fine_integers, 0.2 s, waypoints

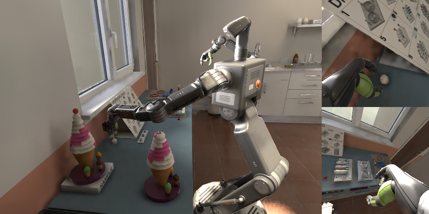R 474 -343 415, 0 18 -98, 100 10 1, 38, tips 16 10 124, 15 83 125, 6 43 74, -10 40 66, -22 39 60. L 555 538 69, 0 -1 -100, -100 5 0, 45, tips 15 -17 124, 24 -77 125, 6 -77 125, -10 -40 66, -22 -40 60. Base. Camera -458 1036 648, 69 -63 -35, -68 -73 -4
47407,-34348,41464,-20217,-22302,-1979,3766,1562,1033,12430,1504,8262,12528,646,4336,7378,-1003,3988,6583,-2156,3923,5964,55471,53753,6862,21694,-22703,96,4490,1480,-1674,12442,2375,-7670,12508,643,-7657,12523,-995,-3986,6582,-2167,-3956,5951,0,0,0

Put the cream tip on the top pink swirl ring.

47450,-34313,41449,-20210,-22301,-1988,3813,1558,1042,12431,1503,8352,12522,648,4370,7353,-1010,4009,6442,-2120,3940,5911,55836,53411,3362,21716,-22713,89,4511,1491,-1634,12441,2373,-7684,12509,646,-7633,12526,-1028,-3985,6619,-2152,-3956,5955,-4,10,1
